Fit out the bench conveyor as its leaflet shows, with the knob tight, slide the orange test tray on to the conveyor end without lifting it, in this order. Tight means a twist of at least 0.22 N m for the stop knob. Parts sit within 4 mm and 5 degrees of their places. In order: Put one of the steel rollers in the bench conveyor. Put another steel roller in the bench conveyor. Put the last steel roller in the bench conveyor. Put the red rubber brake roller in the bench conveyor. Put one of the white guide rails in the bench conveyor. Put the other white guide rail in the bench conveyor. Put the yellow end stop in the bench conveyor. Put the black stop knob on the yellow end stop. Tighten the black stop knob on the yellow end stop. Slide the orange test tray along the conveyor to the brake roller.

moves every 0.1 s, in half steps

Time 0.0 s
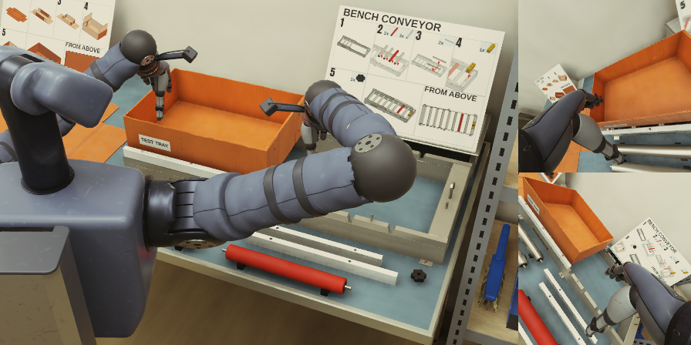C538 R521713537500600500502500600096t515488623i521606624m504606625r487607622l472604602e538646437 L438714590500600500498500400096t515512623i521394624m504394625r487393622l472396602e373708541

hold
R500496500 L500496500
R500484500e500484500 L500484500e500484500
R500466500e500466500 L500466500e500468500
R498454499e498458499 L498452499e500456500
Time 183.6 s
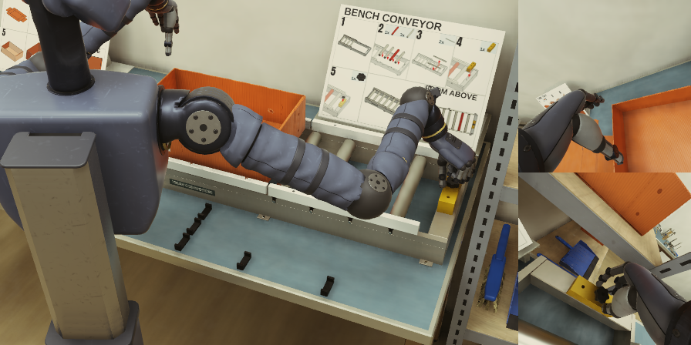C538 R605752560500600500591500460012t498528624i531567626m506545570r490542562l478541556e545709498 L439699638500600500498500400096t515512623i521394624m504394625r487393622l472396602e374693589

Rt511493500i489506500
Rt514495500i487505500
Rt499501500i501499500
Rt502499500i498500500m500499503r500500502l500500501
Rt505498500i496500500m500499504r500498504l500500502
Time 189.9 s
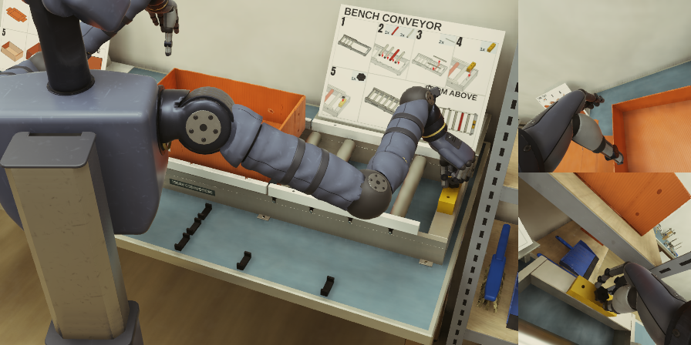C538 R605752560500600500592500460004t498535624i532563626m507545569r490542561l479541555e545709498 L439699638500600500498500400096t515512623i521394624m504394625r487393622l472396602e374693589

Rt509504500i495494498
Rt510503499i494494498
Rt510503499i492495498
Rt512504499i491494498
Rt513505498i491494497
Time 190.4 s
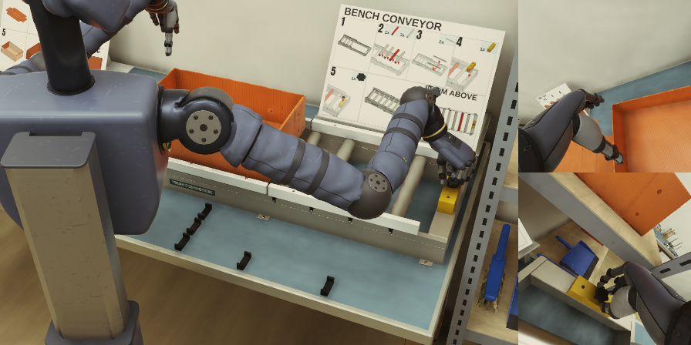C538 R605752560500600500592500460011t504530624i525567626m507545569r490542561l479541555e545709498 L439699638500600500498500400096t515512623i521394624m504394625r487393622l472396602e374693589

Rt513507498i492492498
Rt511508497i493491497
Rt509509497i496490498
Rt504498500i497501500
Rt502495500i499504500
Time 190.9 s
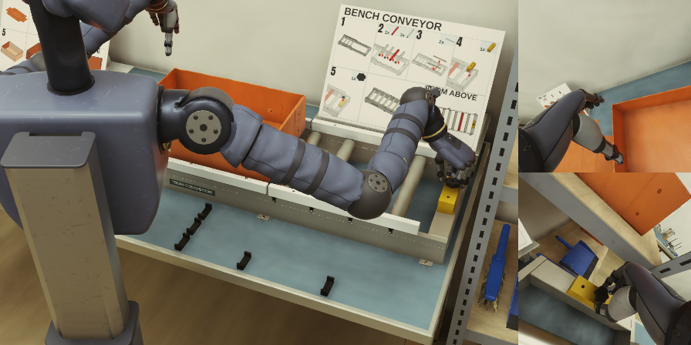C538 R605752560500600500592500460017t516526624i515570626m507545569r490542561l479541555e545709498 L439699638500600500498500400096t515512623i521394624m504394625r487393622l472396602e374693589

Rt500495500i499504500
Rt493497500i505503500
Rt485502500i513499500
Rt481507500i518493500
Rt484509500i515491500
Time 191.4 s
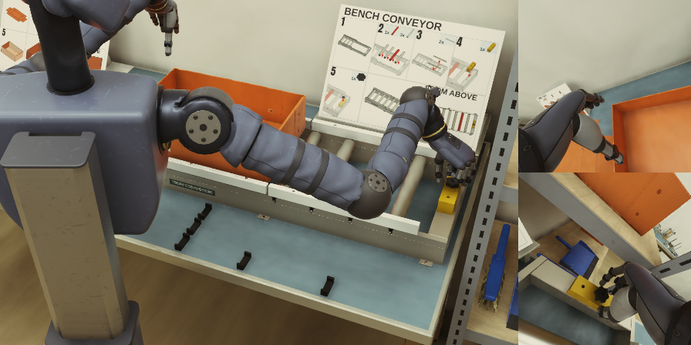C538 R605752560500600500592500460019t502524625i527572626m507545569r490542561l479541556e545709498 L439699638500600500498500400096t515512623i521394624m504394625r487393622l472396602e374693589

Rt494510499i506491499
Rt503511500i498490499
Rt509511500i494489498
Rt509506500i494492498
Rt508504500
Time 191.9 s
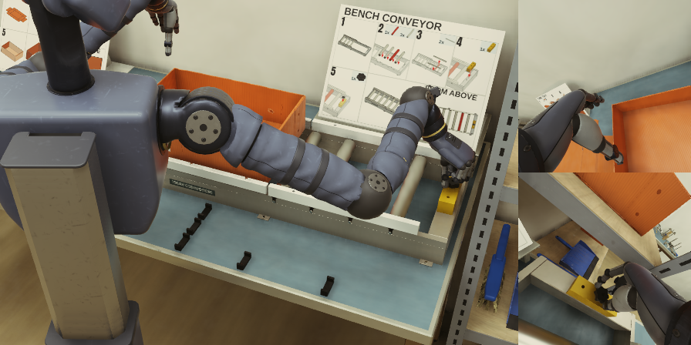C538 R605752560500600500591500460004t499535624i532562626m507545569r490542561l479541555e545709498 L439699638500600500498500400096t515512623i521394624m504394625r487393622l472396602e374693589

Rt509504500i494494498
Rt510504499i493495498
Rt512504498i492495497
Rt513504498i491494498
Rt513506498i491493498
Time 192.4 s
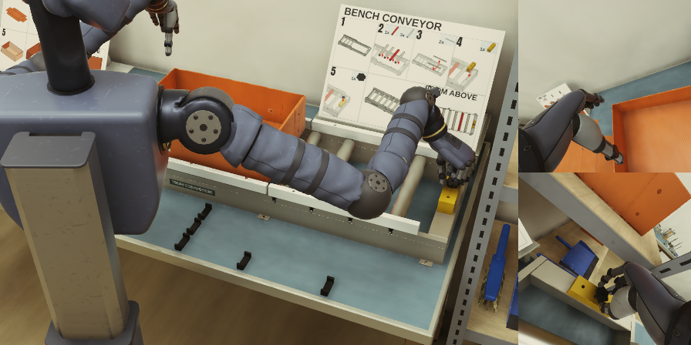C538 R605752560500600500592500460012t506529624i524568626m507545569r490542561l479541556e545709498 L439699638500600500498500400096t515512623i521394624m504394625r487393622l472396602e374693589

Rt512508498i492492498
Rt510509498
Rt505499500i497500500
Rt502496499i498503500
Rt502495499i499505500
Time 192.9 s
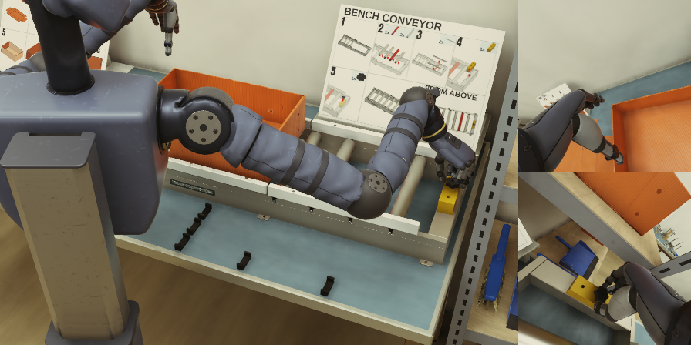C538 R605752560500600500592500460018t516525625i515572626m507545569r490542561l479541556e545709498 L439699638500600500498500400096t515512623i521394624m504394625r487393622l472396602e374693589

Rt497496500i502503500
Rt489499500i510500500
Rt482505500i517495500
Rt482509500i517491500
R500500500t490510500i510491499
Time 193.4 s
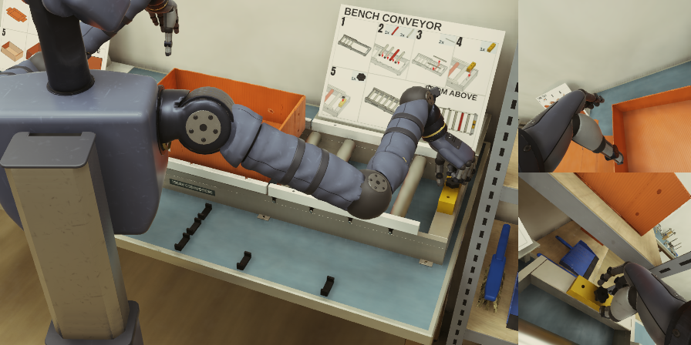C538 R605752560500600500592500460017t499525625i531570626m507545569r490542561l479541555e545709498 L439699638500600500498500400096t515512623i521394624m504394625r487393622l472396602e374693589

Rt499511500i500491499
Rt507512499i495490498
Rt508510499i493490498
Rt509505500i495493498
Rt509504500i494494498
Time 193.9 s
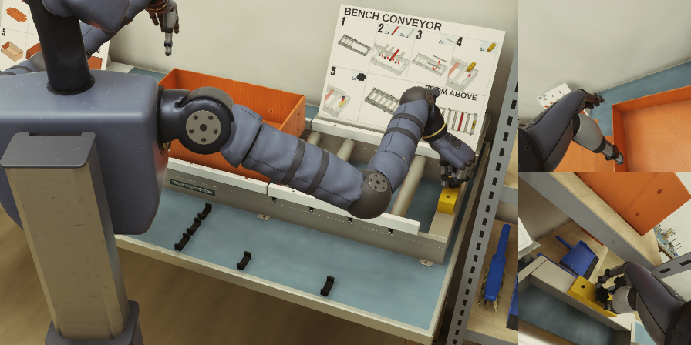C538 R605752560500600500592500460004t498534624i531563626m507545569r490542561l479541556e545709498 L439699638500600500498500400096t515512623i521394624m504394625r487393622l472396602e374693589

Rt510503500i493495498
Rt511504499i492495498
Rt512505498i492494498
Rt513506498i492493498
Rt512507497i492492497
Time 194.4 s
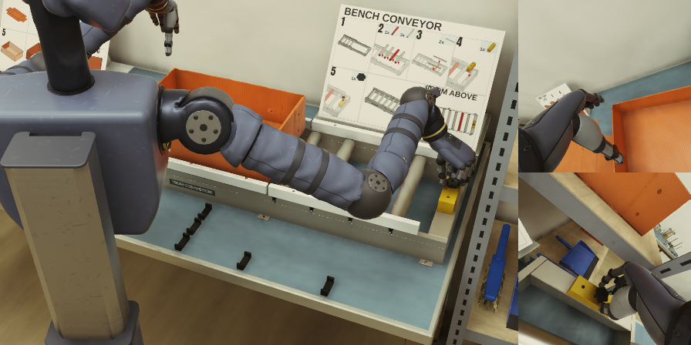C538 R605752560500600500592500460013t508528625i522568626m507545569r490542561l479541555e545709498 L439699638500600500498500400096t515512623i521394624m504394625r487393622l472396602e374693589

Rt511509497i494491497
Ri496491498
Rt503498500i497502500
Rt502495500i499505500
Rt499495500
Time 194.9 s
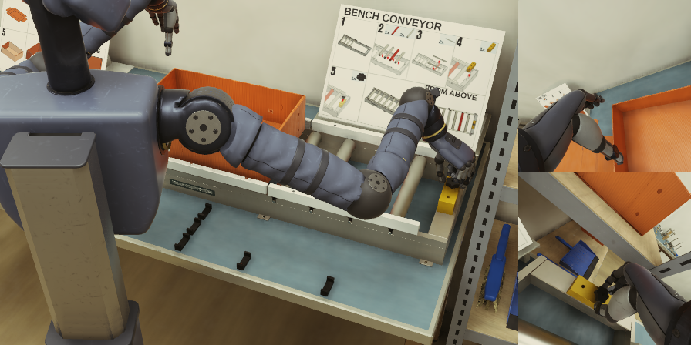C538 R605752560500600500592500460019t516525624i514572626m507545569r490542561l479541555e545709498 L439699638500600500498500400096t515512623i521394624m504394625r487393622l472396602e374693589

Rt492497500i507502500
Rt484502500i514497500
Rt481508500i518492500
Rt486510500i513491500
Rt496510499i505491499
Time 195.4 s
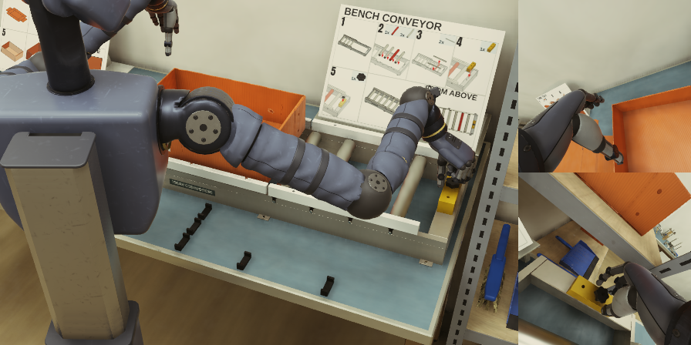C538 R605752560500600500592500460014t496527625i533568626m507545569r490542561l479541556e545709498 L439699638500600500498500400096t515512623i521394624m504394625r487393622l472396602e374693589

Rt505511499i497490498
Rt509511499i494490498
Rt508505501i494493499
Rt508504500
Rt510504500i494494498
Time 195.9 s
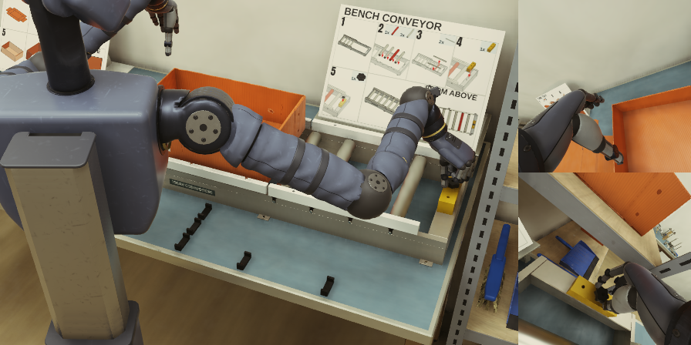C538 R605752560500600500592500460005t499534625i531563626m507545569r490542561l479541556e545709498 L439699638500600500498500400096t515512623i521394624m504394625r487393622l472396602e374693589

Rt511504499i493495498
Rt512504498i491495497
Rt513505498i491494498
Rt512506498i491493498
Rt511508498i493491498
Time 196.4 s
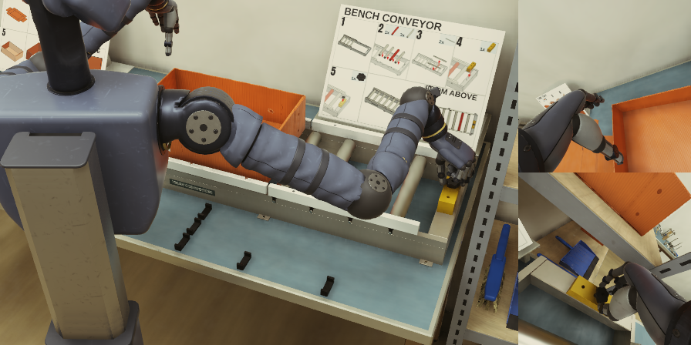C538 R605752560500600500592500460014t510527625i520569626m507545569r490542561l479541555e545709498 L439699638500600500498500400096t515512623i521394624m504394625r487393622l472396602e374693589

Rt509509498
Rt504499500i497501500
Rt502496500i498504500
Rt502495500i499505500
Rt496496499i504503499
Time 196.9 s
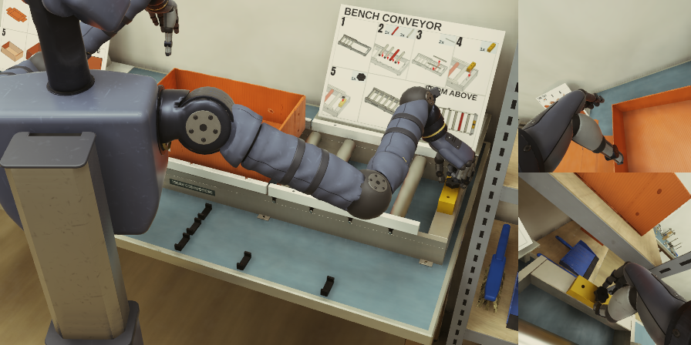C538 R605752560500600500592500460021t516523625i514573626m507545569r490542561l479541556e545709498 L439699638500600500498500400096t515512623i521394624m504394625r487393622l472396602e374693589

Rt488500499i512499499
Rt481506500i517494500
Rt483509500i516491500
Rt491510500i508491500
Rt501511499i499490499
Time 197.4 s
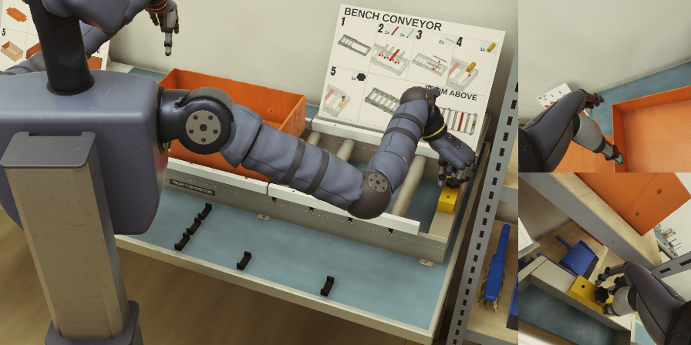C538 R605752560500600500591500460011t495529624i534566626m507545569r490542561l479541556e545709498 L439699638500600500498500400096t515512623i521394624m504394625r487393622l472396602e374693589

Rt508511499i494490498
Rt510507500i494492498
R498500499
Rt509504500i494494498
Rt510504499i493495498
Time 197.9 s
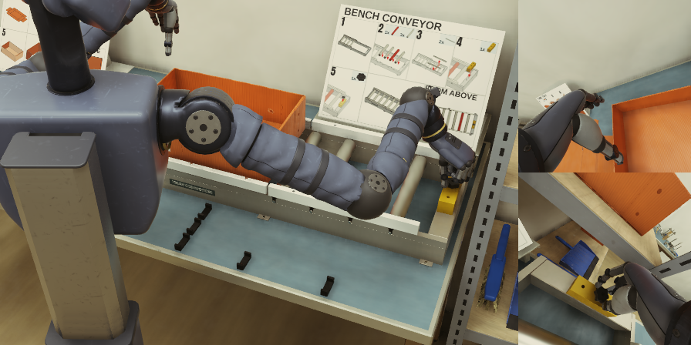C538 R605752560500600500592500460006t500533624i531563626m507545569r490542561l479541556e545709498 L439699638500600500498500400096t515512623i521394624m504394625r487393622l472396602e374693589

Rt511504499i492495498
Rt512504498i491494498
Rt512506498i491493498
Rt512507498i492492498
Rt510509498i494491498
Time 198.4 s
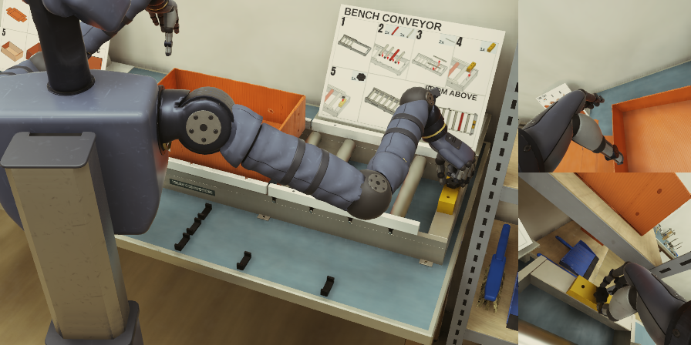C538 R605752560500600500592500460015t511527625i518569626m507545569r490542561l479541555e545709498 L439699638500600500498500400096t515512623i521394624m504394625r487393622l472396602e374693589

Rt505499500i496500500
Rt503497500i498503500
Rt502495499i499504499
Rt498496499i501503499
Rt490498500i508501500
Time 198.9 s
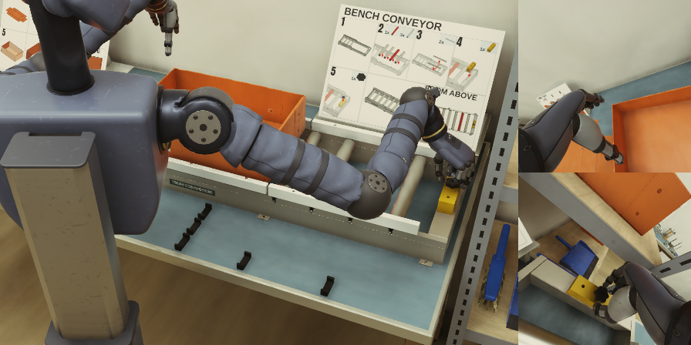C538 R605752560500600500592500460022t517522624i514574625m507545569r490542561l479541556e545709498 L439699638500600500498500400096t515512623i521394624m504394625r487393622l472396602e374693589

Rt483504500i516496500
Rt482509500i518492500
Rt488510500i512491500
Rt497510500i502491500
Rt505511500i495490499
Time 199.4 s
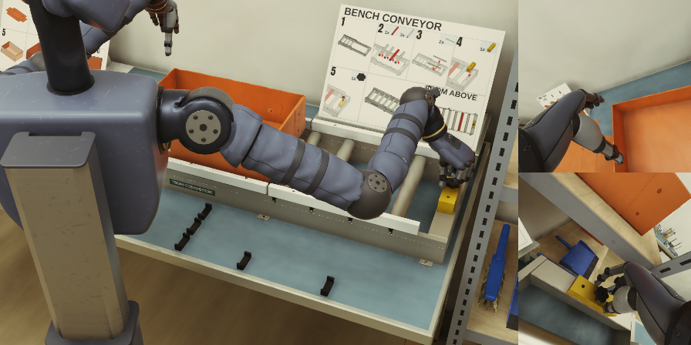C538 R605752560500600500591500460008t496531624i534565626m507545569r490542561l479541555e545709498 L439699638500600500498500400096t515512623i521394624m504394625r487393622l472396602e374693589

Rt508511499i493489497
Rt509505500i495493498
Ri495494498
Rt510503500i494494498
Rt511503499i492495498
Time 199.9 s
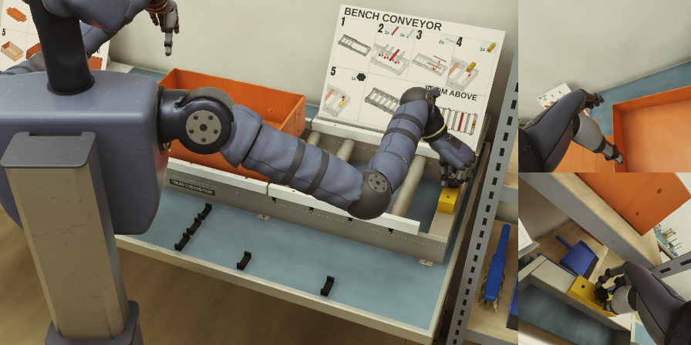C538 R605752560500600500592500460006t501533625i530564626m507545569r490542561l479541556e545709498 L439699638500600500498500400096t515512623i521394624m504394625r487393622l472396602e374693589

Rt512504498i491494497
Rt513505497i491493497
Rt512506498i492492498
Rt511508498i493491498
Rt509509498
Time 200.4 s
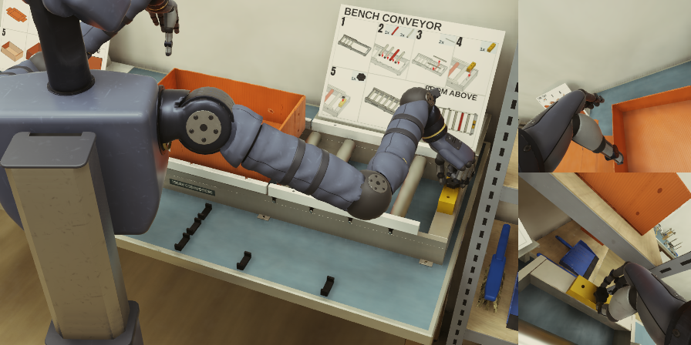C538 R605752560500600500592500460015t513527625i517570626m507545569r490542561l479541556e545709498 L439699638500600500498500400096t515512623i521394624m504394625r487393622l472396602e374693589

Rt504498500i497501500
Rt502495500i499504500
Rt500495500i499504500
Rt494497500i505503500
R500500500t485501500i513499500
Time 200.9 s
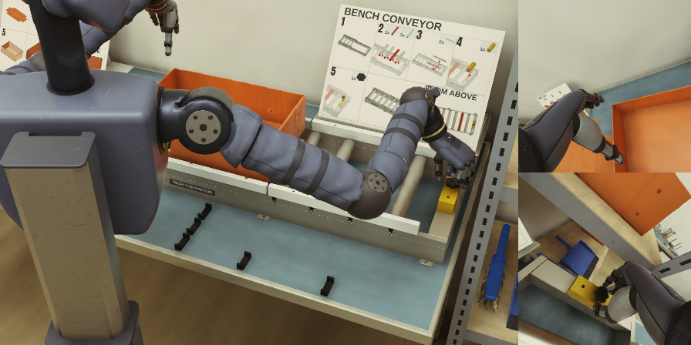C538 R605752560500600500592500460022t515522625i515574626m507545569r490542561l479541556e545709498 L439699638500600500498500400096t515512623i521394624m504394625r487393622l472396602e374693589

Rt481507500i518493500
Rt484509499i515491499
Rt494510499i506491499
Rt503511500i498490499
Rt508511499i494489498
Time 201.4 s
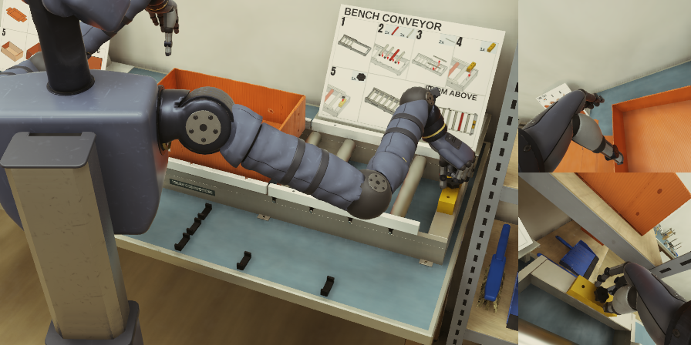C538 R605752560500600500592500460006t497533624i533563625m507545569r490542561l479541556e545709498 L439699638500600500498500400096t515512623i521394624m504394625r487393622l472396602e374693589

Rt509506500i494492498
Rt508504500i494494498
Rt509504500i494494498
Rt510504499i493495498
Rt511504499i492495498
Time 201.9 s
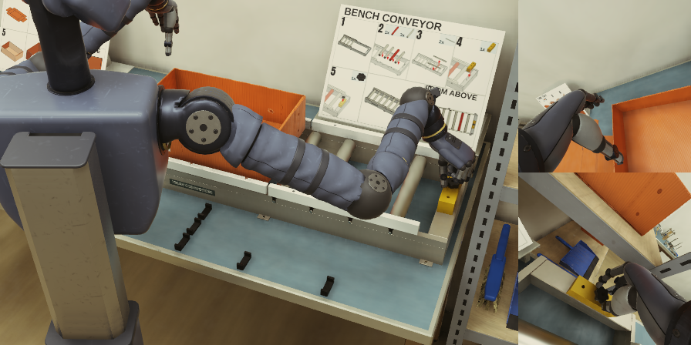C538 R605752560500600500592500460008t502532625i529565626m507545569r490542561l479541556e545709498 L439699638500600500498500400096t515512623i521394624m504394625r487393622l472396602e374693589

Rt512505498i491494498
Rt512506498i491493498
Rt512508497i493492497
Rt510509497i495491498
Rt505499500i497501500
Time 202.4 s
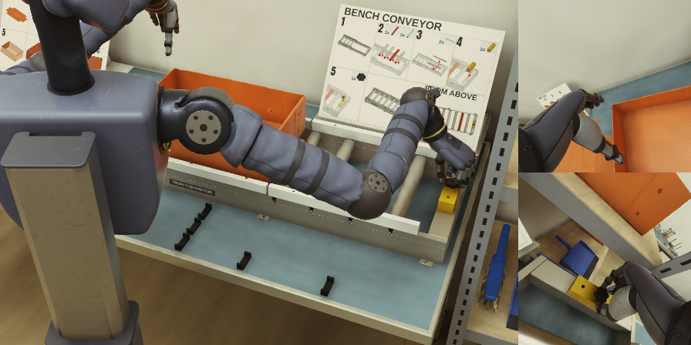C538 R605752560500600500592500460015t515527624i516570626m507545569r490542561l479541556e545709498 L439699638500600500498500400096t515512623i521394624m504394625r487393622l472396602e374693589

Rt502496500i498503500
Rt501495500i499504500
Rt497496500i502503500
Rt489499500i510500500
Rt482505500i517495500
